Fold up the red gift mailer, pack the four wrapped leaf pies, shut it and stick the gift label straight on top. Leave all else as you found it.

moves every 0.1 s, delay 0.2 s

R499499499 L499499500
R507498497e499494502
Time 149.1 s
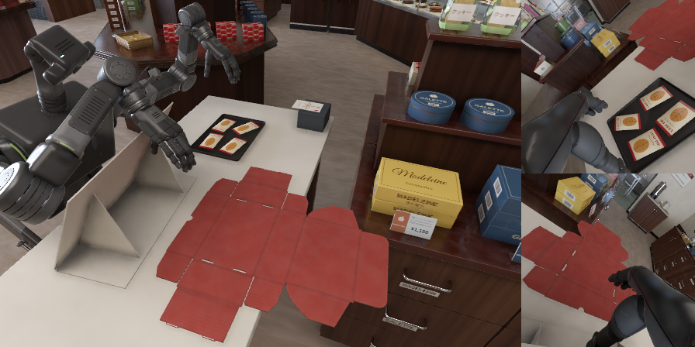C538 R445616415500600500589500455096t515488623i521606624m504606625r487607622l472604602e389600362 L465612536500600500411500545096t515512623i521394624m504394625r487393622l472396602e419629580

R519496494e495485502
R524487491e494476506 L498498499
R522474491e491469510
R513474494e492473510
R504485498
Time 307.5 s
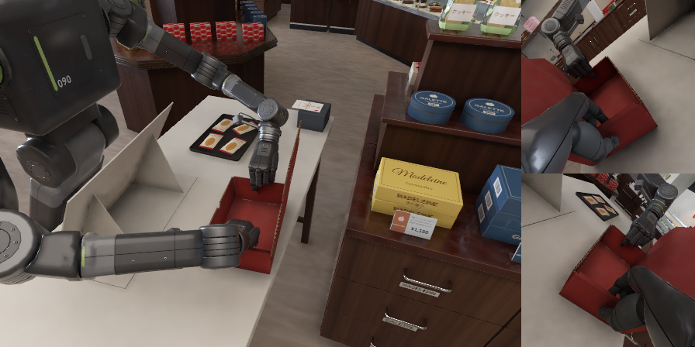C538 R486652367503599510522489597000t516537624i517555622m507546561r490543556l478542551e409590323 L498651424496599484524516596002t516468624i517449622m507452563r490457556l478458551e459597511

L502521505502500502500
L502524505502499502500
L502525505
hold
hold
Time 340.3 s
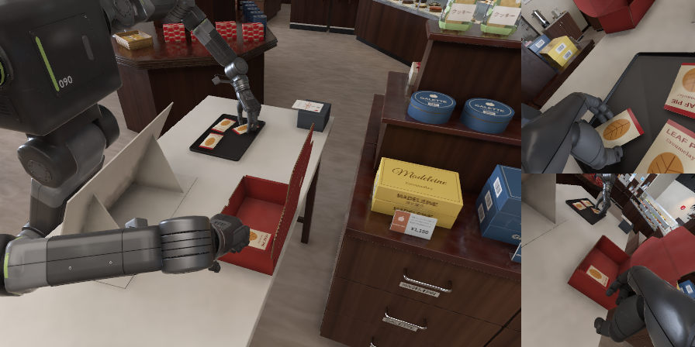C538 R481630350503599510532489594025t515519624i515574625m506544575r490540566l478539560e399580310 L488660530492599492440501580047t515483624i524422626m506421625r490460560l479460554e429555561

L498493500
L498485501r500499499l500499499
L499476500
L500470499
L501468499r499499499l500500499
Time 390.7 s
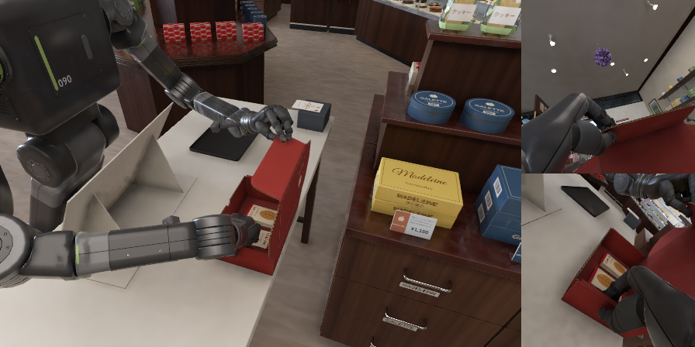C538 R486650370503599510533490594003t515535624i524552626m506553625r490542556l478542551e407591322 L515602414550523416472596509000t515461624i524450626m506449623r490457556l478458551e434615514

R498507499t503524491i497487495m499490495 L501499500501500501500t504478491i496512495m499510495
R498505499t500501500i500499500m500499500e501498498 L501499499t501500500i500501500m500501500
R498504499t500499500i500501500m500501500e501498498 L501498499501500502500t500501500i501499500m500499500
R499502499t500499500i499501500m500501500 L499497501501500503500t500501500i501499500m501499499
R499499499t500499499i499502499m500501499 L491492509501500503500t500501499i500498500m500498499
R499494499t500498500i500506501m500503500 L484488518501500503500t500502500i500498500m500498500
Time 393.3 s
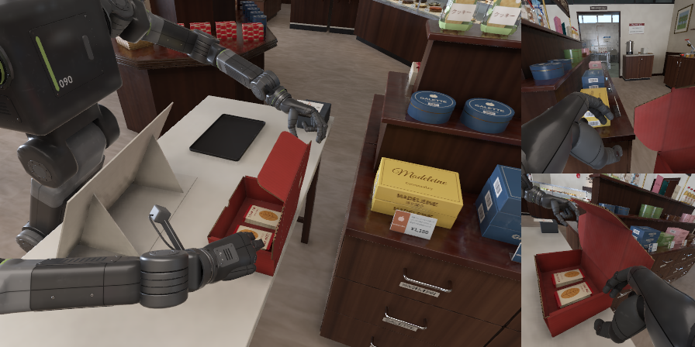C538 R487634353501585553594481529044t515517624i523576625m506576625r490541566l479539559e389586309 L536622444513575435405527513044t515483624i523424625m506424625r490460566l478461560e454584534

R504493490503516505500 L505494489507492514500
R505493491502517506500 L505493490507492513500
R506492491502517506500e500484492 L503495494504494508500
R507492491501517505500 L500497498502498503500
R506492492501517505500
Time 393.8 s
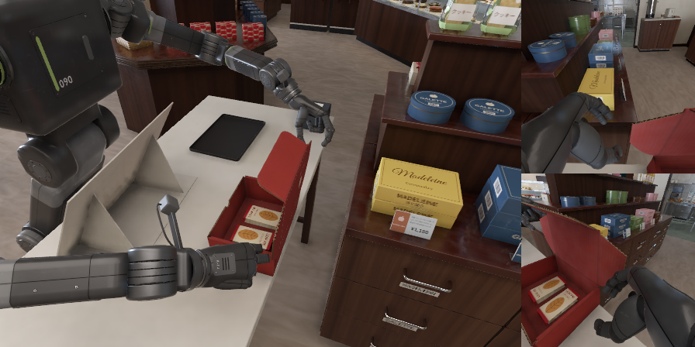C538 R490631348507582557599490502044t515517624i523576625m506576625r490541566l479539559e386582306 L539621439501584446400503501044t515483624i523424625m506424625r490460566l478461560e461583526

R506491493500517504500
R508490493500517504500
R509491493500518503500
R510491494499518502500
R510491493498518502500
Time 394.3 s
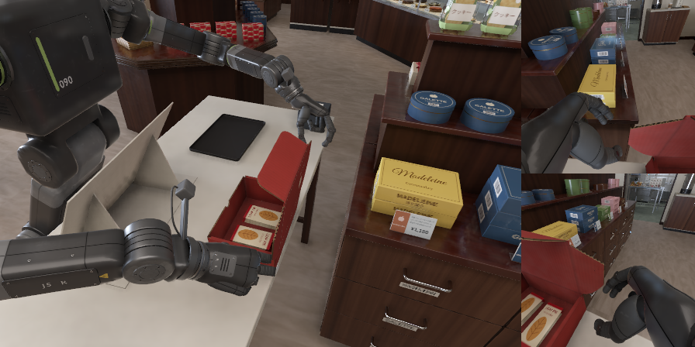C538 R494627343518582554596499471044t515517624i523576625m506576625r490541566l479539559e387576304 L539620439500585447400500500044t515483624i523424625m506424625r490460566l478461560e462583524

R511490494498518501500
R511490496497517501500
R507493498498511500500
hold
hold
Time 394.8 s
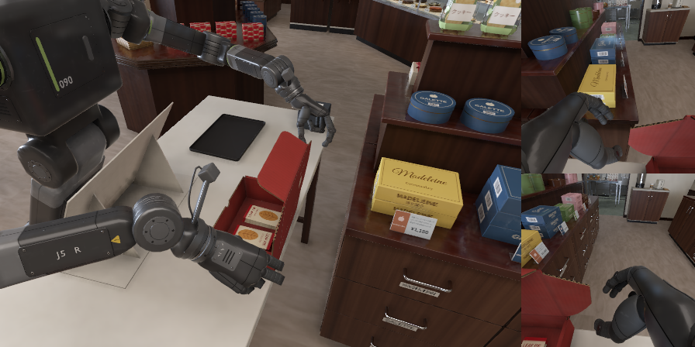C538 R500622339531584544582500442044t515517624i523576625m506576625r490541566l479539559e390578306 L539620439500585447400500500044t515483624i523424625m506424625r490460566l478461560e462583524

hold
hold
hold
R499499500 L498499501
hold
hold
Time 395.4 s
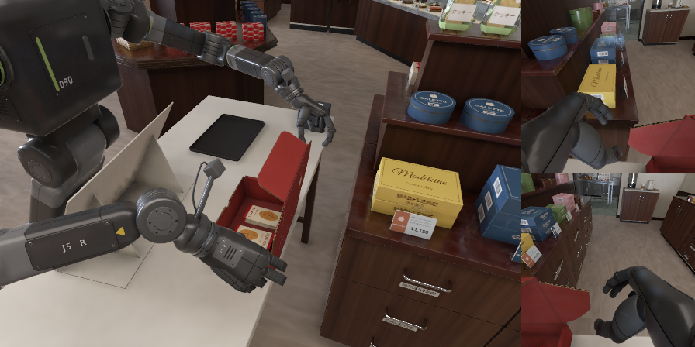C538 R501622339533584542579499439044t515517624i523576625m506576625r490541566l479539559e391579306 L539620439500585447400500500044t515483624i523424625m506424625r490460566l478461560e462583524

L499498500
hold
R499499502 L498498498
R502499511 L494499489
R506499521500501500500e513504507 L490500479
R508499526500502500500 L488500474
R507498524 L489499475500499500500
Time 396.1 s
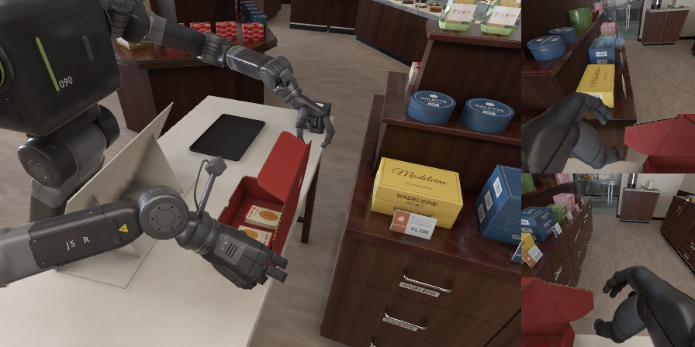C538 R502622342533584542579499439044t515517624i523576625m506576625r490541566l479539559e392579307 L537620436500585447400500500044t515483624i523424625m506424625r490460566l478461560e463583524

R504498517 L493499484
L497499495
hold
hold
R499499500t500503500i500497500m500497500 Lt500497500i500502500m500503500
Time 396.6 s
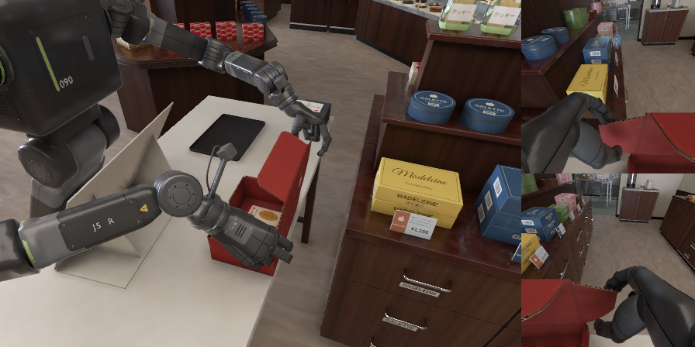C538 R505622350534584542578500438044t515517624i523576625m506576625r490541566l479539559e398582310 L534621427501585447400500499044t515483624i523424625m506424625r490460566l478461560e464586518

Rt500505500i500495500m500495500 L499499500t500495500i500505500m500505500
R499500500i500495500 Lt500495500m500505500
Rt500504500i500495500m500495500 Lt500496500i500505500m500505500
R499499500t500503500i500495500m500495500 Lt500496500i500505500m500505500
Rt500503500i500495500m501495500 Lt500496500i500505500m500505500
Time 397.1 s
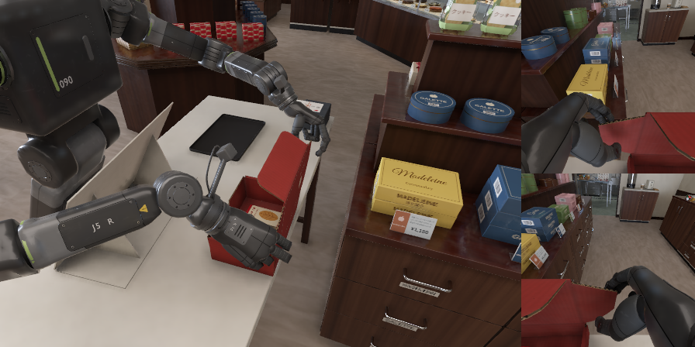C538 R505622350534584542578500438035t515521624i523571625m506572625r490541566l479539559e398582310 L534621427500585447400500499034t515478624i523429625m506429625r490460566l478461560e464586518

Rt500503500i500495500m501495500 Lt500496500i500505500m500505500
Rt500504500i500495500m500495500 Lt500496500i500505500m500505500
Rt500504500i500495500m500495500 Lt500495500i500505500m500505500
Rt500504500i500495500m500495500 Lt500495500i500505500m500505500
Rt500504500i500495500m500495500 Lt500495500i500505500m500505500
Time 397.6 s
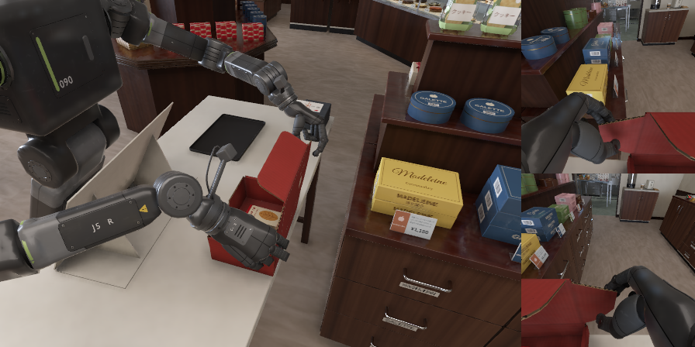C538 R505622350534584542578500438022t515526624i523563625m506563625r490541566l479539559e398582310 L534621427500585447400500499021t515472624i523437625m506437625r490460566l478461560e464586518

Rt500504500i500495500m500494500 Lt500495500i500505500m500505500
Rt500504500i500495500m500499500 Lt500495500i500505500m500505500
Rt500504500i500494500m500501499 Lt500495500i500505500m500505500
Rt500504500i500494499 Lt500495500i500505500m500505500
Rt500504500i500496500m500501500 Lt500496498i500501499m500502498
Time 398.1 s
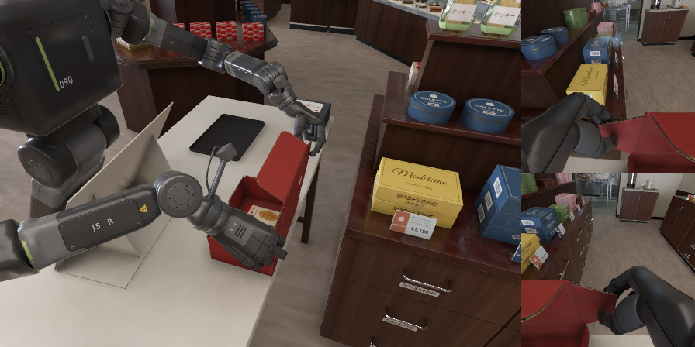C538 R505622350534584542578499438009t515532624i524555626m507558626r490541566l479539559e398582310 L534621427500585447400500499005t515465625i524444626m506445626r490460566l478461560e464586518

Rt500504500i500499499 Lt501490496i499503498m500505496r500499498l500499498
Rt500505500 L499499500t501484494i499505497m499508495r500500497l501500497
Rt500505500 Li499505498r500500497l501499497
Rt501506498i499495499m500497499 Lt502485495m499509496r500500497l501499497
Rt501512495i498492497m499494497r500500497l500500498 Lr500500497
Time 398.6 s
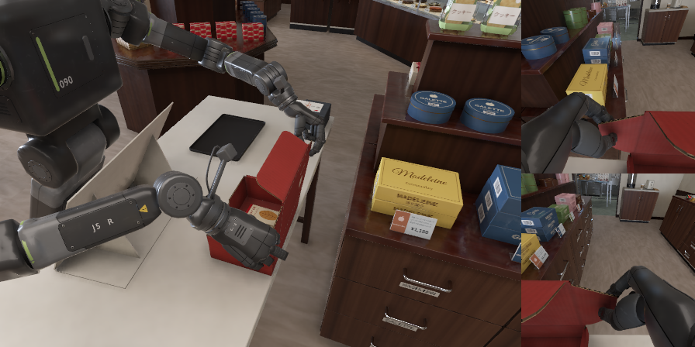C538 R505622350534584542578500438004t515537625i524551626m507560625r490541566l479539559e398582310 L534621427500585447400500499000t515462624i523449624m506446625r490460564l479461557e464586518

Rt502517493i497490496m499492497 Li499505498m499510495r500500497l500500498
Rr500500497l501500497 Lr500499497l500500498
Ri497489495r500500497
Rl501500498 Lr500499497l500499498
Ri497489496r500500497l500500498 L499498501
hold
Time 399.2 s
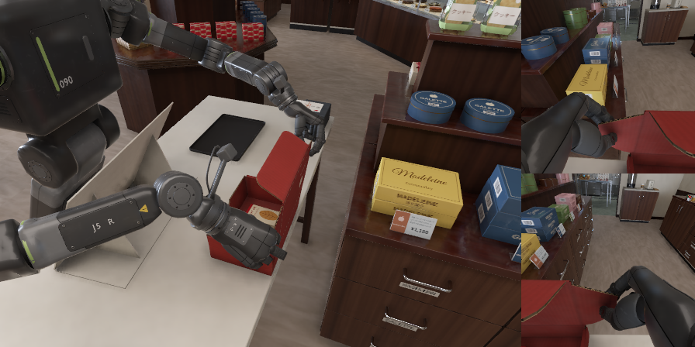C538 R505622350534584542578500438000t515539624i524550626m506555624r490541562l479540556e398582310 L534621427500585447400500499000t515461624i523449624m506446625r490459559l479460553e464586518

Rr500501497l500500498 Li498505498r500499499l500499499
hold
R495499503500503500500r500501498l500501498 L494499501500497500500
R487499508500508500500 L485498501500491500500
R482498513500512500500r499501498 L478498500500487500500e495507501
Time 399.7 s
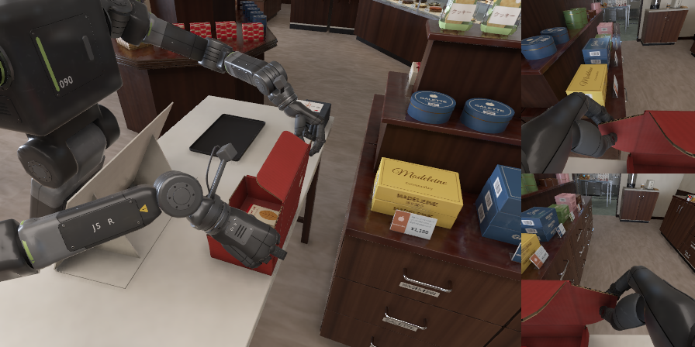C538 R505622350534584542578500438000t515539624i524550626m506555624r490541558l479540553e398582310 L534620427500585447400500499000t515461624i523449624m506446625r490458556l478458551e464586518

R482498516500513500500 L476497496500486500500
R485499520500513500500r500501499l500501499 L477497492499486500500
R489500523500513500500 L478498487499486500500t506487495r500499499
R494499527501513499500t508513495m500494497 L479499482499487500500
R498499529501513499500e522513523 L480499479499487501500t509489496i499507497m500512494
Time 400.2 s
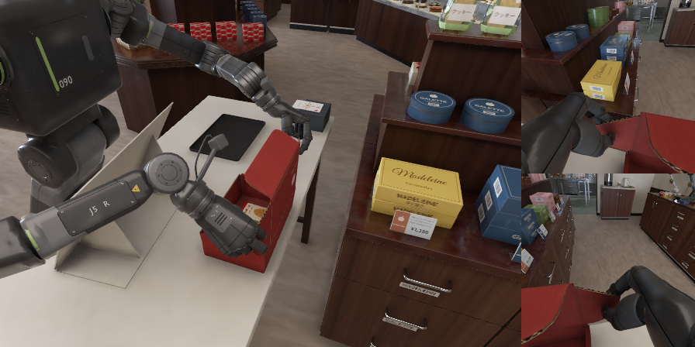C538 R498621354541585533564499423000t511541623i524550626m506556624r490542556l478541552e397587313 L525620428512585449403500477000t511459623i523449624m506445626r490458556l478458551e461590518

R501499529501511499500 L483499478499488501500
R503499529501508500500t506512496m499494497 L485498475499492500500t504489496i499508497m499511495
R505499527500506500500 L488499475499494500500m499507497
R507499527501504499500 L489500473498496501500t497487495
R507500525501502499500 L490500474498499501500m500509496
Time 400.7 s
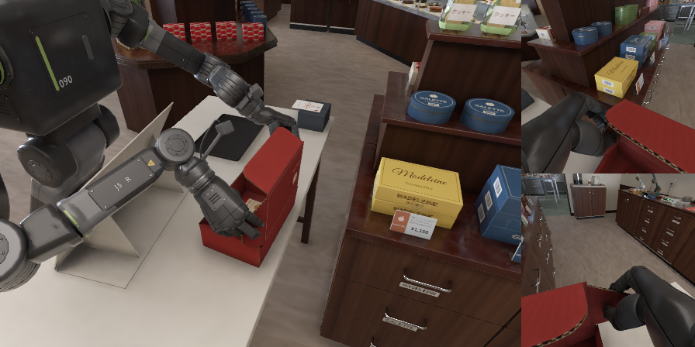C538 R497622363548585522543499410000t511543622i524552626m506557625r490543556l478542551e405593322 L519620423525585454412501453001t520459623i524439627m506448624r490457556l478458551e462596507

L490501477
R504500515
hold
hold
R497500512t500510496i497482495 L493500492497510501500t496494498i498518496m499509496
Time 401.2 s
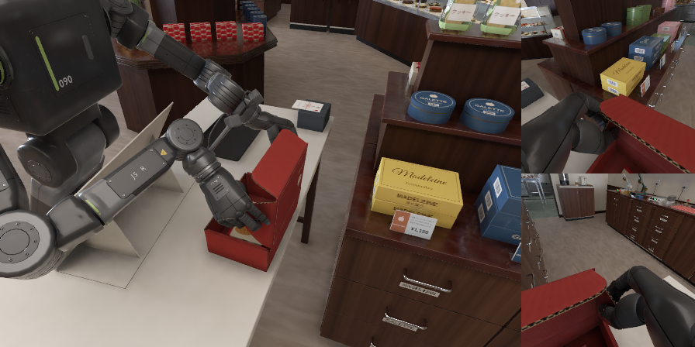C538 R499621367550585517536498407001t517541623i525562628m505552622r490543556l478542551e410595328 L519619419530586458417502445002t522455622i525432628m507443627r490457556l478458551e463598499

R492500511t500503499i500494499m500499500 L494500498497514501500t499498499i499506499m500503499
R489499510502496500500t500499500i500501500m500501500 L496500502497515501500t500501500i500499500m500499500e498493525
R488499507t499498500i499501500m500501500 L497500506498515501500i500498500m500498500
R489500499501494500500t499498500i499501500m500502500 L500500511498513501500t500502500i500499500m500498500
R491500491500491500500t499497500i499503500m500503500e485492481 L502500514499512501500t500503500i500499499m500498499
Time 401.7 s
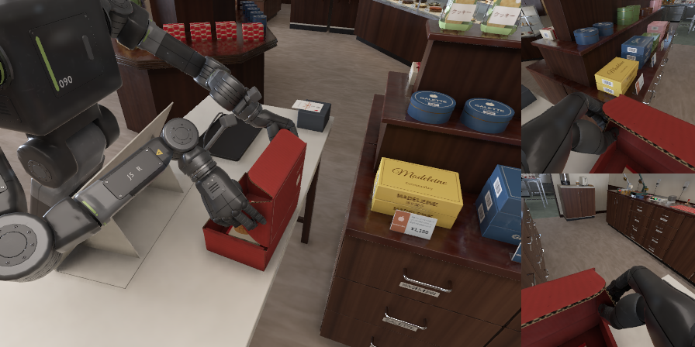C538 R496621368550584518536499407003t518541623i525565629m505553623r490543556l478542551e409595327 L518619420525585454411501454005t522456622i524430629m507442627r490457556l478458551e462597505

R491500488500490500500t499494500i499508499m500507500r500499502l500499501 L503499514500511500500t499507501i499497499m500494499r500501501l500501501
R489500486500491500500t499488501i499512498m500515502r500497503 L502498515500510500500t496515502i499497498m500488498r500501502l500500503
R483499485500492501500t498483501i500510498m501521502r500498506l501498505 L499498520499508500500t495520502i499495498m500485499r500502506l500501504
R478498484500494500500t499481501i501510498m501520502r500499504l501499504 L496498527500506500500t495522501i500493498m500486499r500501504l501503504
R476498484500495500500t499487500m501511500r500500503 L494499529500505500500t497514500m500492500r500503504l501502504
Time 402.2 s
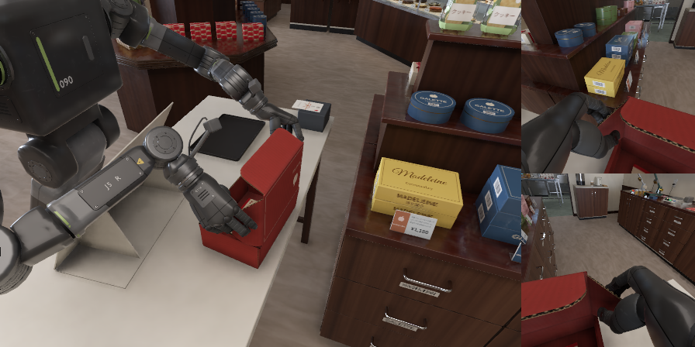C538 R491621364547584525548499413018t517533624i523570628m505563624r490541558l478541552e401593319 L519619426514585449404500473019t521464623i524426627m507434626r490458557l478459552e460592517

R479499484501495501500m500503500r500500502l500500502 L495499526500505500500t498507500i500497499r500502503l501501504
R494496484502491504500i500501499m500499500r500500502 L502499514499510498500r500501503l500500502
R510494486503486506500r500500502l500500502e496477486 L509498502499515495500t499501500i500501500l500500502e499487511
R518491487503484506500m500499500r500500502l500500502 L512498496499517494500r500500502
R519490489504483506500r500500502 L512498496499516494500r500499501
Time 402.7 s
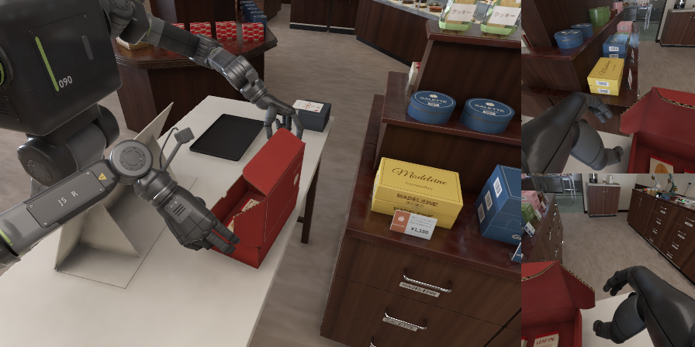C538 R481621356542585532559501419050t515515624i524580626m506580625r490540563l478539557e388587309 L518619438508584447401501486050t516485624i523420625m507421625r490461563l479461559e455587531

R518490490504482504500 L510497495499516494500r500499501
R517491491504482502500l501500501 L509496496499517493500
R515493492503483499500 L509496496499517493500
R514493493503482497500 L509496496499517494500
R512495494502483495500 L509496495499517494500
